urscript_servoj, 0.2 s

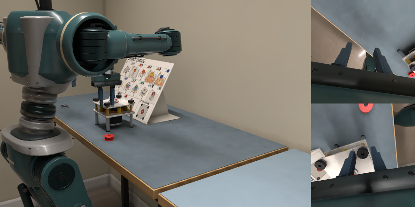R joints 89 3 -99 109 -94 82 -148, 295 65 124, 0 -1 -100, -96 26 0, 35. L joints 66 95 -70 132 89 -85 -123, 296 374 162, 0 0 -100, 34 -94 0, 50. Torso joints 471. Base. Camera -480 -1050 455, 67 71 -24, 73 -69 0
servoj([1.5568, 0.0467, -1.7327, 1.9040, -1.6392, 1.4284, -2.5826]) # right
rq_move(174) # right
servoj([1.1450, 1.6581, -1.2244, 2.2999, 1.5453, -1.4853, -2.1440]) # left
rq_move(139) # left
set_torso([0.471])
set_base([0.000, 0.000, 0.0000])

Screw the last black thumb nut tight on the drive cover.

servoj([1.5568, 0.0470, -1.7327, 1.9044, -1.6392, 1.4283, -2.5839]) # right
rq_move(181) # right
set_base([0.000, 0.000, -0.0002])
